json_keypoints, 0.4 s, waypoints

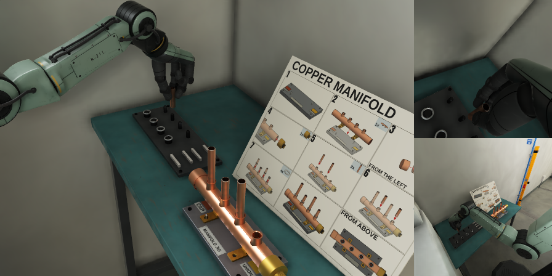R 621 -77 98, 0 0 -100, 100 -3 0, 6, tips 20 43 149, 31 68 150, 9 68 150, -13 48 75. Base. Camera -189 -780 641, 68 49 -54, 59 -81 0
{"arm": {"points": [620.0, -76.7, 218.1, 607.7, -76.7, 98.1, 633.4, -77.4, 98.2], "thumb": [20.1, 43.2, 148.6], "index": [30.6, 68.4, 150.0], "middle": [8.7, 67.5, 150.0], "ring": [-13.4, 48.2, 74.6]}, "base": [0.0, 0.0, 0.000]}

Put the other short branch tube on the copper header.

{"arm": {"points": [586.2, -155.3, 245.2, 576.2, -155.2, 125.2, 596.2, -155.8, 125.2], "thumb": [20.1, 51.7, 146.1], "index": [29.6, 63.9, 148.5], "middle": [7.6, 63.0, 148.0], "ring": [-13.4, 49.3, 69.6]}, "base": [0.3, 0.0, 0.000]}
